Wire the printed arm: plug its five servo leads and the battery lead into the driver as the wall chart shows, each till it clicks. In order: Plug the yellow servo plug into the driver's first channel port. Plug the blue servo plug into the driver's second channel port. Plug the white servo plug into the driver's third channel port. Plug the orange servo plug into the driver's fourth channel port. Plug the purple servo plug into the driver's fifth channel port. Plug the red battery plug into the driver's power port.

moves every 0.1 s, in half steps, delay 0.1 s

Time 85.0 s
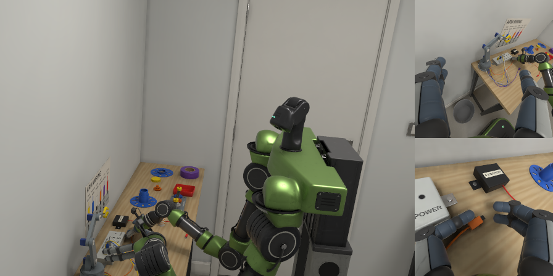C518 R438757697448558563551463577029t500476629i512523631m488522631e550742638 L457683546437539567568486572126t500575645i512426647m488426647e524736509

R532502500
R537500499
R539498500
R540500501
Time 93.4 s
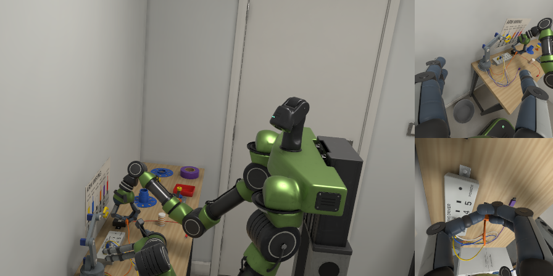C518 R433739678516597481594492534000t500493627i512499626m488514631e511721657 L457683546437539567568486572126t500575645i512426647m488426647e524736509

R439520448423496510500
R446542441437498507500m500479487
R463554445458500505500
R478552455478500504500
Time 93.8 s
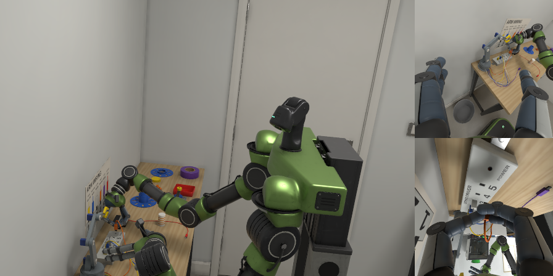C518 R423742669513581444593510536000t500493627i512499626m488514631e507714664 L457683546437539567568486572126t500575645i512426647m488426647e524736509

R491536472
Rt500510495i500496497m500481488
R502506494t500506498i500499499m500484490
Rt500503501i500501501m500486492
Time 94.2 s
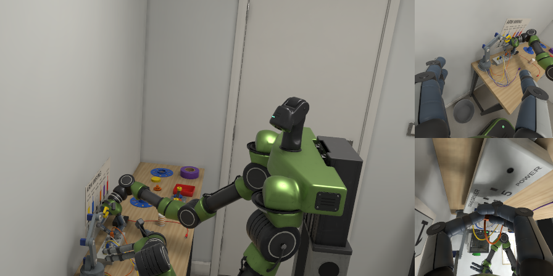C518 R421748664512578438592514536000t500493627i512499626m488514631e506714663 L457683546437539567568486572126t500575645i512426647m488426647e524736509

Rt500503500
Rt500504499
hold
hold
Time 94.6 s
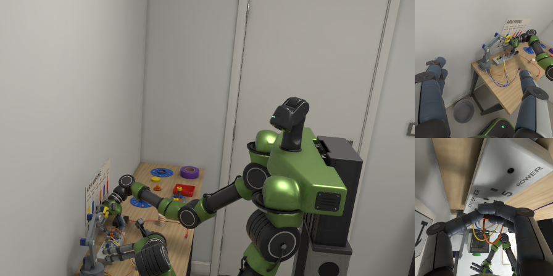C518 R421748664512578438592514536000t500491629i512500628m488514631e506714663 L457683546437539567568486572126t500575645i512426647m488426647e524736509

hold
hold
hold
hold
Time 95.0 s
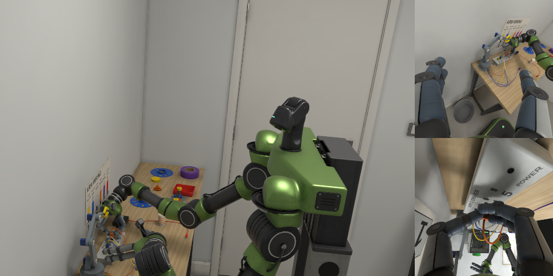C518 R421748664512578438592514536000t500491629i512500628m488514631e506714663 L457683546437539567568486572126t500575645i512426647m488426647e524736509

Rt500506497
R502498497
hold
hold
hold
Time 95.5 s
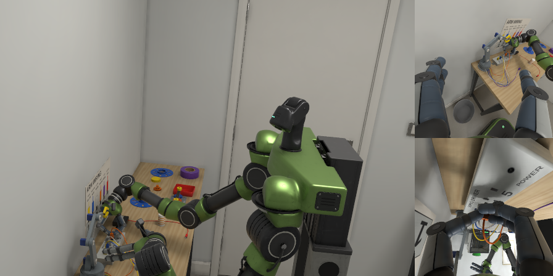C518 R421748664512578438592514536000t500491630i512500628m488514631e506714663 L457683546437539567568486572126t500575645i512426647m488426647e524736509

hold
R502502501503500507500
R500504500506498512500
R500506500506498512500
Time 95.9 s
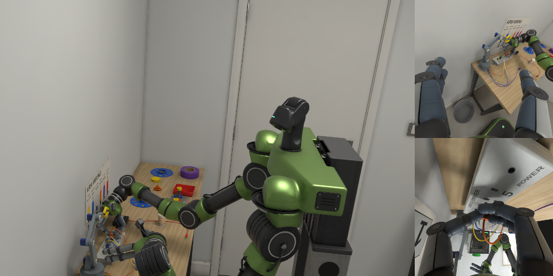C518 R421748664511579439592515536000t500491629i512500628m488514631e507714663 L457683546437539567568486572126t500575645i512426647m488426647e524736509

R501502498
hold
R503502499
R503502499
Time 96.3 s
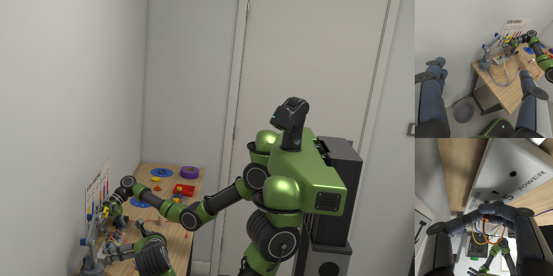C518 R421749664508580441591518537000t500491629i512500628m488514631e508716662 L457683546437539567568486572126t500575645i512426647m488426647e524736509

R503502499
R501502498
R501502498
R501504498
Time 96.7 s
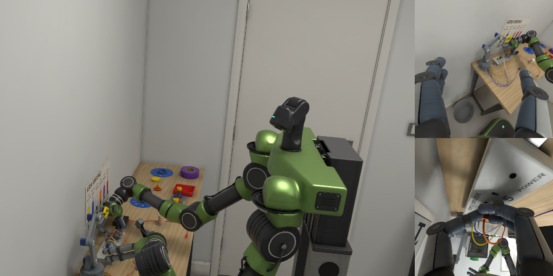C518 R421750664508580441591518537000t500491629i512500628m488514631e508716662 L457683546437539567568486572126t500575645i512426647m488426647e524736509

hold
hold
R503502499t500508495i500498498m500486491
R501504498t500510494i500497497m500484490
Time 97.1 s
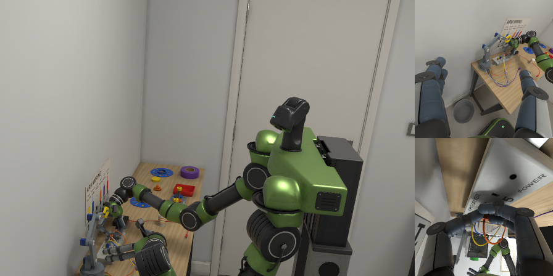C518 R421750664508580441591518537000t500491629i512500628m488514631e508716662 L457683546437539567568486572126t500575645i512426647m488426647e524736509

Rt500511492i500496496m500483489
R501504498t500513492i500495496m500481488
Rt500514491i500493496m500480487
Rt500514490i500493495m500479486
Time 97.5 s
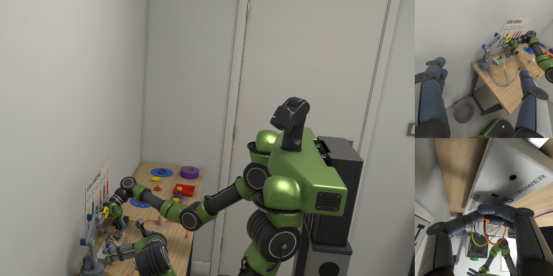C518 R421750664508580441591518537000t500492628i512499627m488515631e508716662 L457683546437539567568486572126t500575645i512426647m488426647e524736509

hold
Rt500514491
hold
hold
hold
R501504498
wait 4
R501506498
hold
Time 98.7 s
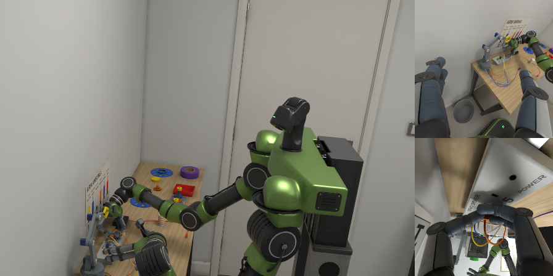C518 R421751664508580441591518537000t500492628i512498627m488515631e508716662 L457683546437539567568486572126t500575645i512426647m488426647e524736509

hold
R501494498
R501488498
R501484498
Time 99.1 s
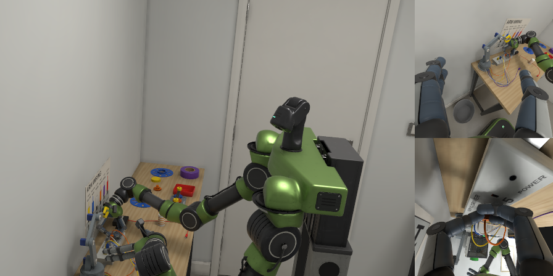C518 R421751664508580441591518537000t500492628i512498627m488515631e508716662 L457683546437539567568486572126t500575645i512426647m488426647e524736509

R503484499t500510495i500496497m500480487
R503488499t500507498i500499499m500483489
Rt500503500i500501501m500485491
Ri500501500
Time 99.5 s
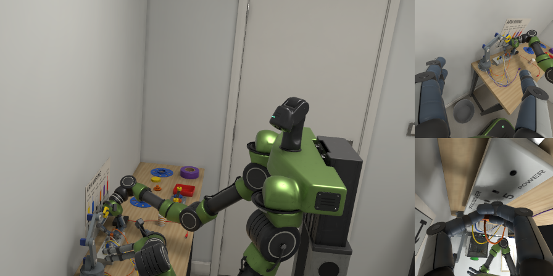C518 R421749664508580441591518537000t500492628i512498627m488514631e508716662 L457683546437539567568486572126t500575645i512426647m488426647e524736509

Rt500505499
hold
hold
hold
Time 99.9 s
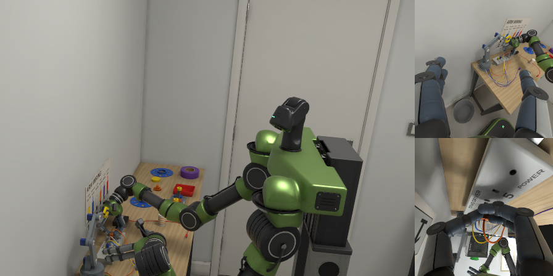C518 R421749664508580441591518537000t500491630i512500628m488514631e508716662 L457683546437539567568486572126t500575645i512426647m488426647e524736509

hold
hold
Rt500506496
hold
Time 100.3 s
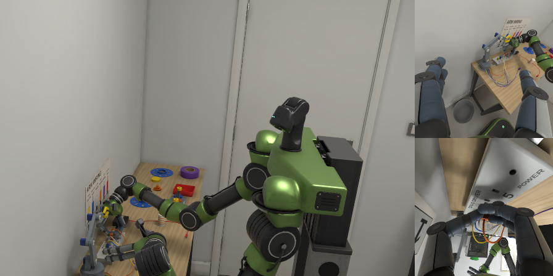C518 R421748664508580441591518537000t500490630i512500628m488514631e508716662 L457683546437539567568486572126t500575645i512426647m488426647e524736509

hold
R503500499499504502500
R504502501501510503500
R503504502501512503500
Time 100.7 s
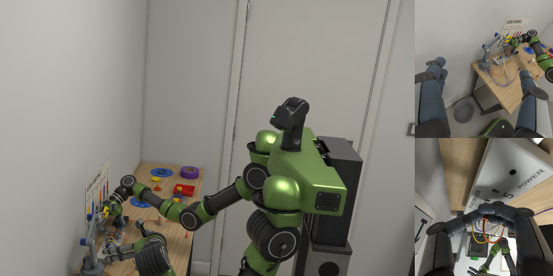C518 R421748664508580441591518536000t500491630i512500628m488514631e508716662 L457683546437539567568486572126t500575645i512426647m488426647e524736509

R503504502
hold
R503504499
hold
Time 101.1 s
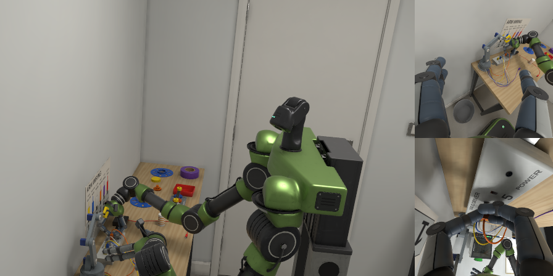C518 R421749664504580441593519532000t500491629i512500628m488514631e510718661 L457683546437539567568486572126t500575645i512426647m488426647e524736509

R501502498
R501502498
R501502498
R503504499
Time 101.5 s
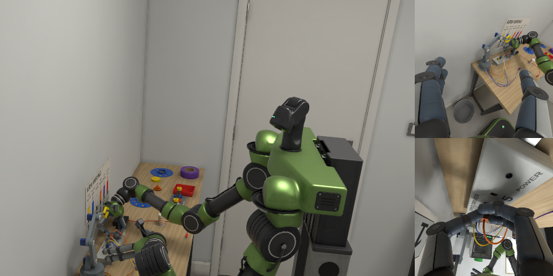C518 R421750664504580441593519532000t500490629i512500628m488514631e510718661 L457683546437539567568486572126t500575645i512426647m488426647e524736509

hold
Rt500507497i500499499
R501504498t500509495i500497498m500484490
Rt500511494i500496497m500483489
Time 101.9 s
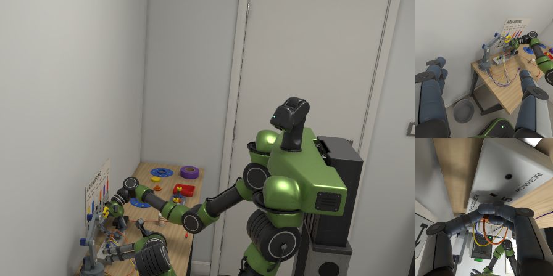C518 R421750664504580441593519532000t500491629i512500627m488514631e510718661 L457683546437539567568486572126t500575645i512426647m488426647e524736509

R501504498t500513492i500495496m500482488
Rt500514491i500494496m500480487
Rt500515490i500493495m500479486
hold
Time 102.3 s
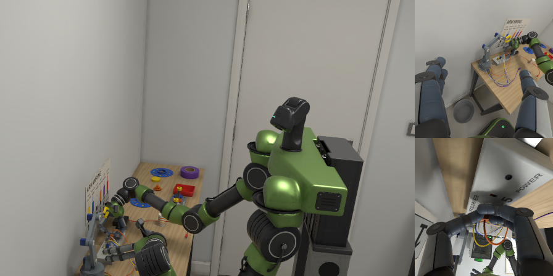C518 R421750664504580441593519532000t500491629i512499627m488514631e510718661 L457683546437539567568486572126t500575645i512426647m488426647e524736509

hold
R501506498
R501508498
R501512498
R501514498
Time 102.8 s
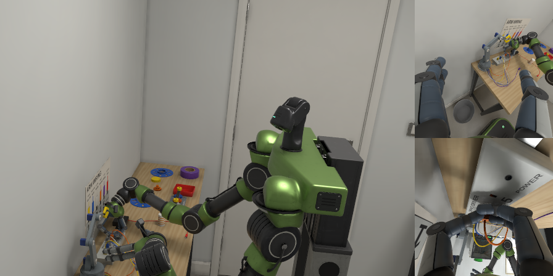C518 R421751664504580441593519532000t500492628i512498626m488514631e510718661 L457682546437539567568486572126t500575645i512426647m488426647e524736509

R501516498
R501516496
R501516496
R501518496
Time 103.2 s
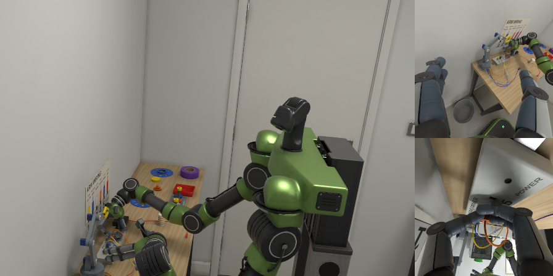C518 R421752664503580441593519532000t500492628i512498626m488515631e510718661 L457682546437539567568486572126t500575645i512426647m488426647e524736509

hold
hold
hold
R502504497t500514492m500478485
R502498497t500510495i500496497m500482490
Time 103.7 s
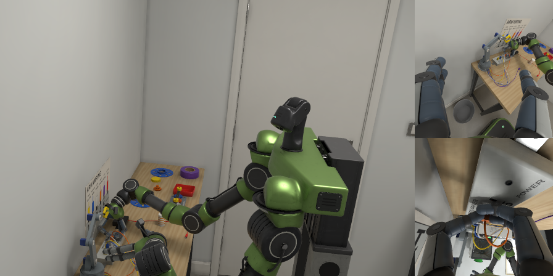C518 R421752664504580441593519532000t500492628i512497626m488515631e510718661 L457683546437539567568486572126t500575645i512426647m488426647e524736509

R502496497t500504498i500499499m500493497
Rt500499500i500501500m500501500
R502496497t500498500i500502500m500502500
Rt500496500i500503500m500503500
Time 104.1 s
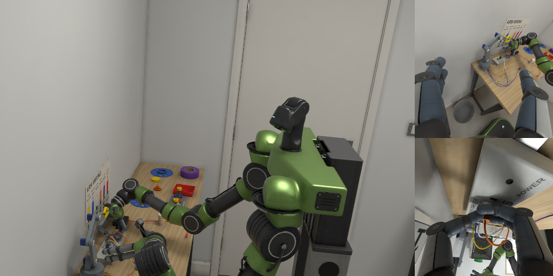C518 R421752664504580441593519532000t500491628i512499627m488516631e511719661 L457683546437539567568486572126t500575645i512426647m488426647e524736509

Rt500496500i500504500m500504500
Rt500493500i500515502m500507499
Rt500493501i500516503m500504499
Ri500513503m500500499
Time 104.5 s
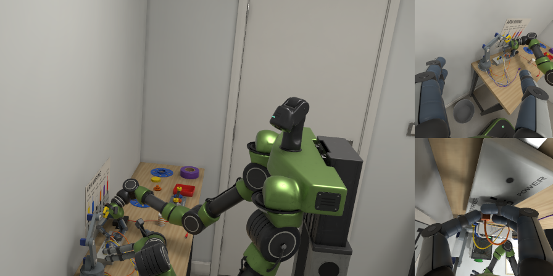C518 R421752664504580441593519532012t500485628i512507627m488521631e511719661 L457683546437539567568486572126t500575645i512426647m488426647e524736509

Ri500507502m500496500
R502496501
R503480509i500503501
R510462517506500499500
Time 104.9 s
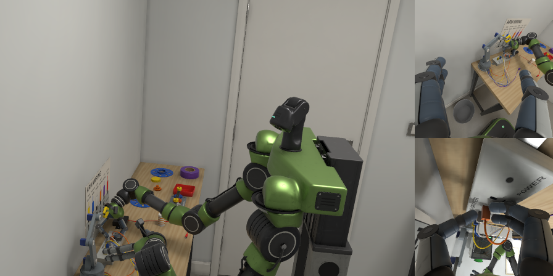C518 R421752664504580441593519532019t500481629i512516630m488519630e511719661 L457683546437539567568486572126t500575645i512426647m488426647e524736509

R530448516526502498500
R552448509551502497500
R568460494572502494500
R573476483583502492500
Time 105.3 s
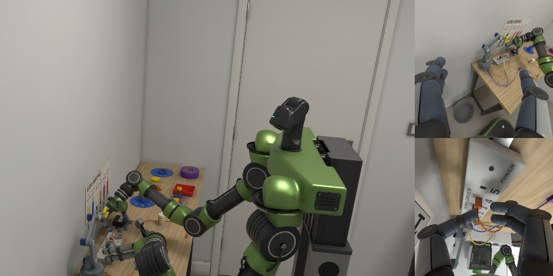C518 R425745667504587451593514533020t500481629i512518630m488518630e513721660 L457683546437539567568486572126t500575645i512426647m488426647e524736509

R573488475586502492500
R573496473589502491500
R574498471589502491500
R574500471589502491500
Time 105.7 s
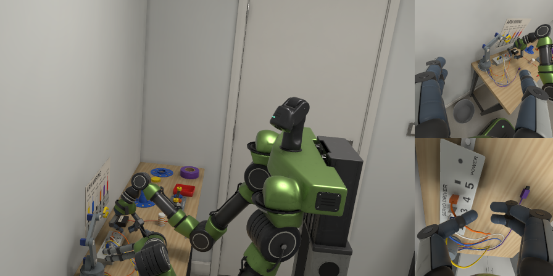C518 R438743664508600504594492534020t500481629i512518630m488518630e519730647 L457683546437539567568486572126t500575645i512426647m488426647e524736509

R575500472589502491500
R575502472591502492500
R576510475592502491500
R576520478587500490500
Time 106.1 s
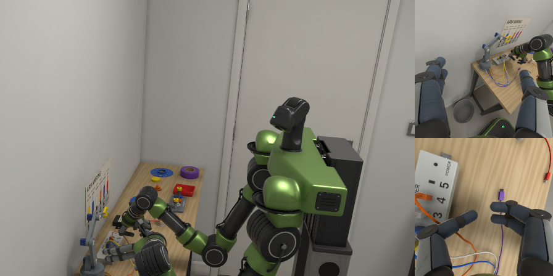C518 R450743661512585551594473523020t500481629i512518630m488518630e531737633 L457683546437539567568486572126t500575645i512426647m488426647e524736509

R565538487569500492500
R550550498547500496500
R529542503526500498500
hold
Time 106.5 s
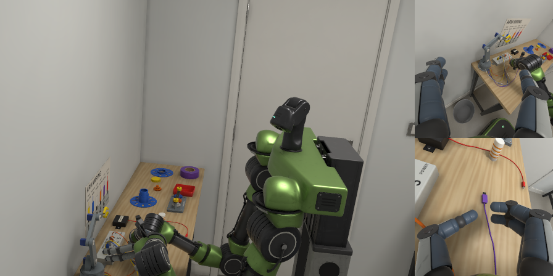C518 R460749660515560579592463510020t500481629i512518630m488518630e546742627 L457683546437539567568486572126t500575645i512426647m488426647e524736509

hold
hold
hold
R502500501
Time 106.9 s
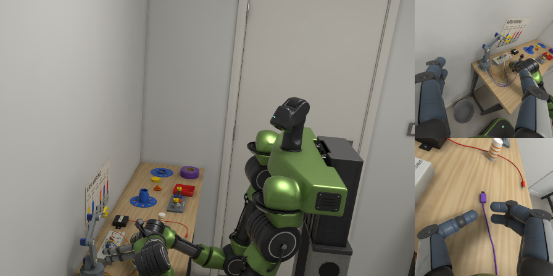C518 R461751660515557581592463509020t500481629i512518630m488518630e549743627 L457683546437539567568486572126t500575645i512426647m488426647e524736509

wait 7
R502500501
hold
hold
R506508523500492500500
R510516546500484500500
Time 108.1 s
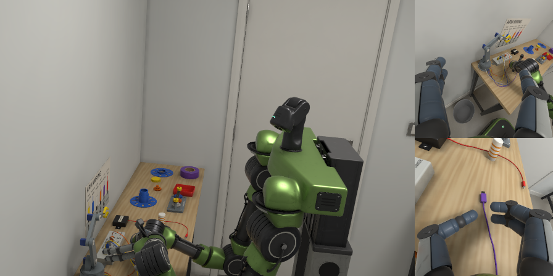C518 R461751660515557581592463510020t500481629i512518630m488518630e550743627 L457683546437539567568486572126t500575645i512426647m488426647e524736509

R512526564500482500500
R512530567500484500500
R510532553
R508530535t500502500i500497500m500498500
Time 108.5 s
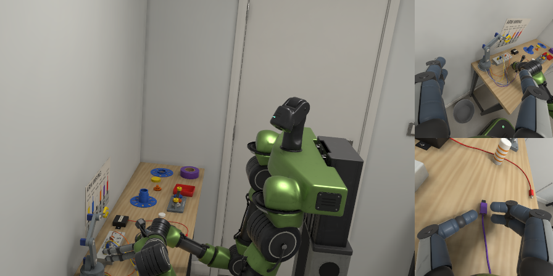C518 R463755670508557581591462518020t500481629i512518630m488518630e556744629 L457683546437539567568486572126t500575645i512426647m488426647e524736509

R505522518t500504499i500497499m500497499
R503514507t500502500i500498500m500498500
Rt500504498i500497499m500496499
R503504499t500499501i500500501m500500501
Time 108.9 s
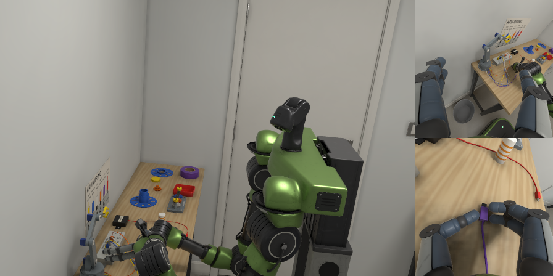C518 R463759673507557582591462519015t500484628i512516630m488516630e558744630 L457683546437539567568486572126t500575645i512426647m488426647e524736509

R503504499i500500501
R501504498
Rt500498502
Rt500497502
R502504501
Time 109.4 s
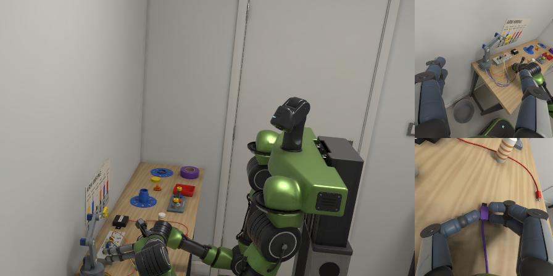C518 R463759673506557582591463519013t500486628i512516631m488516631e559744630 L457683546437539567568486572126t500575645i512426647m488426647e524736509

Rt500503502i500495500m500495500
hold
Rt500504501i500495500m500495500
Rt500498500i500495500m500500499
R503504502500500500500t500498500i500495500
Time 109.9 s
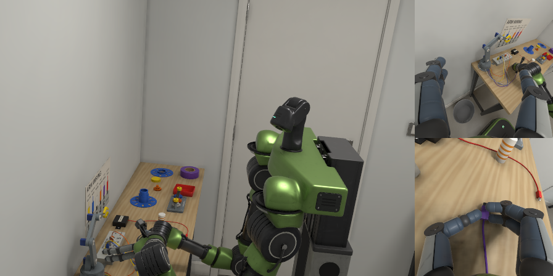C518 R463759673506557582591463519007t500488630i512511631m488514632e559744630 L457683546437539567568486572126t500575645i512426647m488426647e524736509

Ri500495500
Rt500503499i500498499m500497499
Rt500510494i500494495m500491496
Rt500516489i500490492m500485492
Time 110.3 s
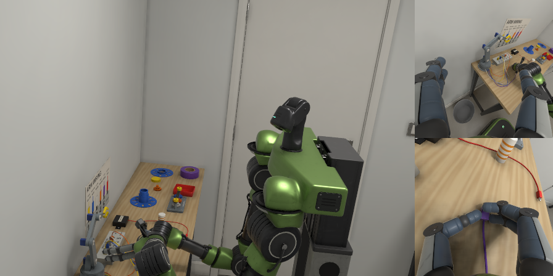C518 R463760673506557582591463519005t500489628i512506630m488514631e559744630 L457683546437539567568486572126t500575645i512426647m488426647e524736509

Rt500516488i500489492m500483491
Rt500514490i500492495m500482490
Ri500494497m500481490
hold
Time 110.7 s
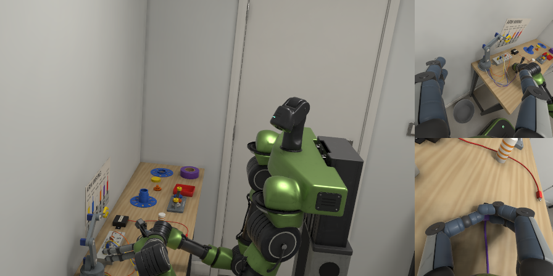C518 R463760673506557582591463519000t500492626i512499626m488515631e559744630 L457683546437539567568486572126t500575645i512426647m488426647e524736509

Rt500514491
R503486499498500499500
R503462499496500499500
R496432502478500500500
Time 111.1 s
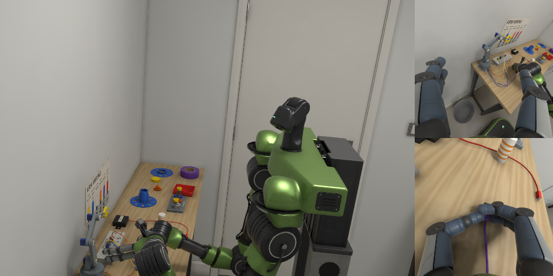C518 R463759673506558581591463519000t500492626i512499626m488515631e559744630 L457683546437539567568486572126t500575645i512426647m488426647e524736509

R489410505454502500500t500510494i500497498m500483491
R474408509435504499500t500507497i500499500m500485493
R458418512423504498500t500509496i500498499m500484492
R441438515419504497500t500511493i500496497m500482490
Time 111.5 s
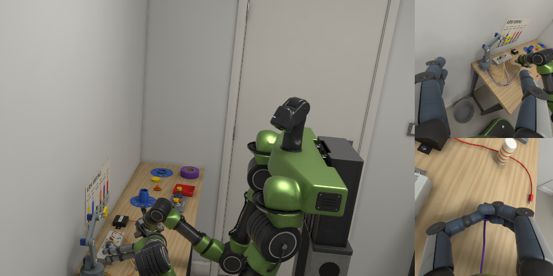C518 R460746673508577564591468527000t500492627i512499627m488514631e548742632 L457683546437539567568486572126t500575645i512426647m488426647e524736509

R430454517416504498500t500513491i500495496m500481489
R426468519416504498500t500514490i500494495m500480488
R423480520415504497500
R420486520415502497500i500494496
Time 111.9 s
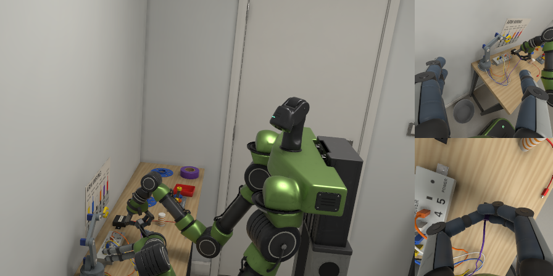C518 R448740675510597521591482537000t500492627i512499626m488514631e526734643 L457683546437539567568486572126t500575645i512426647m488426647e524736509

R419490519413504498500
R417494518415504499500
R418496516415506499500
R422514504422506500500
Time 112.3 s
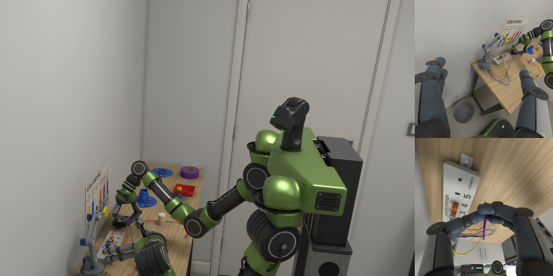C518 R434738677513595473592499540000t500493627i512499626m488514631e513722659 L457683546437539567568486572126t500575645i512426647m488426647e524736509

R428538489431506501500
R445556474453504501500t500514492i500494496m500479487
R467558467474504502500
R484544470
